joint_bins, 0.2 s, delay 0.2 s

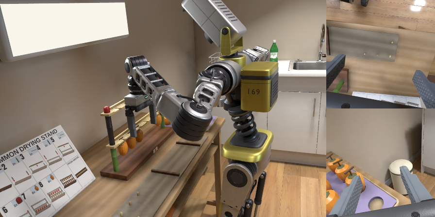R joints 29 91 -96 109 -43 -71 -30, 330 -563 915, 80 -55 -24, -57 -82 0, 62. L joints 106 107 -78 134 -74 113 -151, 220 400 1131, 0 0 -100, 0 100 0, 110. Torso joints 485. Base. Camera -330 1128 1489, 51 -80 -31, -85 -51 -9

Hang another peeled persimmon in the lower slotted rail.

128 128 128 128 128 128 128 143 128 129 129 129 129 129 128 255 128 129 128 145
